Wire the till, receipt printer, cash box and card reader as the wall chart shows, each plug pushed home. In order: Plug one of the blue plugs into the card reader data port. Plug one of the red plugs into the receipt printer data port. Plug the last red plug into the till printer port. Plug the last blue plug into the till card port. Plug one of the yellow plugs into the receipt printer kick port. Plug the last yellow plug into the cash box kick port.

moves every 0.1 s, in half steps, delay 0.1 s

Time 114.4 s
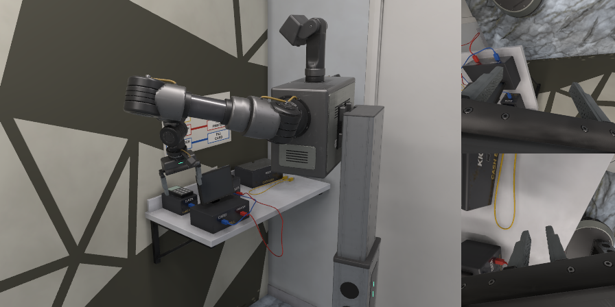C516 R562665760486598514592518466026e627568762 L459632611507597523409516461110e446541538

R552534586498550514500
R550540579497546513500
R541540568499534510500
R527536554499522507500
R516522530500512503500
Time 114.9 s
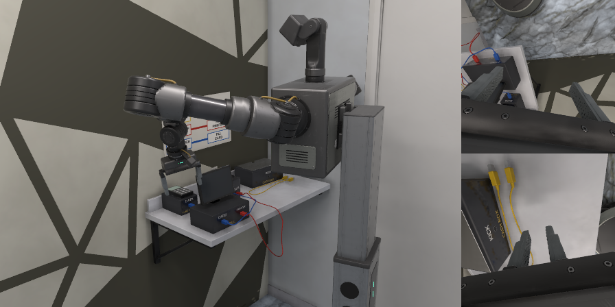C516 R575674780482597518571525434026e635569758 L459632611507597523409516461110e446541538

R504506511
hold
hold
hold
hold
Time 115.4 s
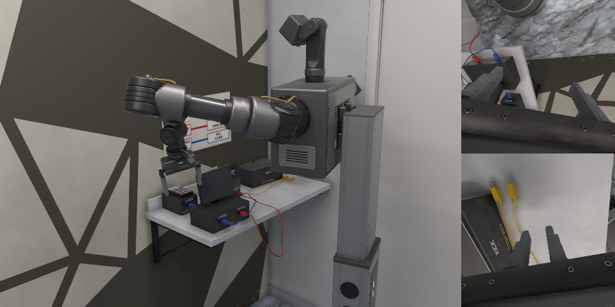C516 R576676783482597519569526432026e635569758 L459632611507597523409516461110e446541538

R501506514
R500512530
R500518548
R501522559
R507526565500502500500
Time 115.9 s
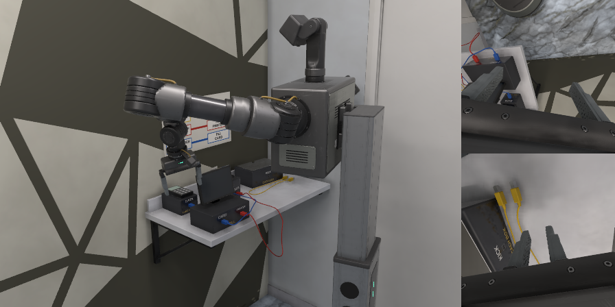C516 R577679790482597519569526432026e631570760 L459632611507597523409516461110e446541538

R511528560
R509522550
R505516537
R501506517
R500502506
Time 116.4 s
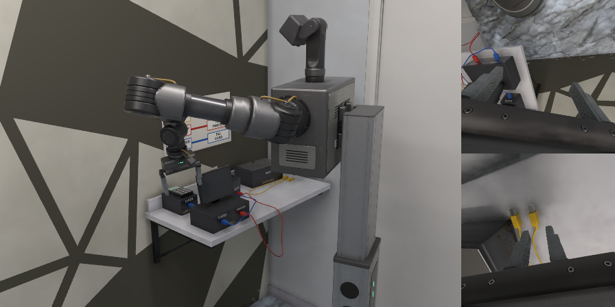C516 R579684803483597518568525431026e624572762 L459632611507597523409516461110e446541538

hold
hold
hold
R500512503500502500494
R498524506
R498532506
